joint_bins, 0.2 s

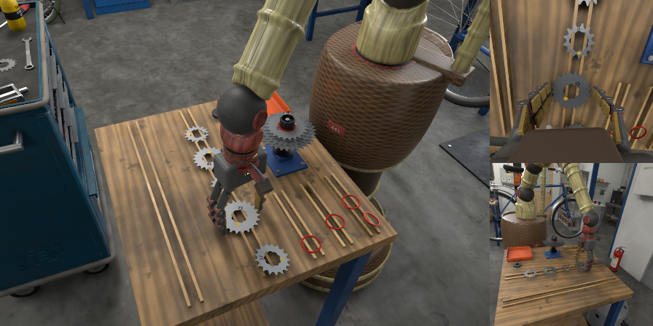R joints -5 31 32 79 0 38 106, 653 51 22, 0 0 -100, -98 20 0, 88. Torso joints 255. Base. Camera 1000 391 668, -51 -48 -71, -71 71 3

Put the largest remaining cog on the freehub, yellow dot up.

128 125 127 129 128 131 127 157 128 128 128 128
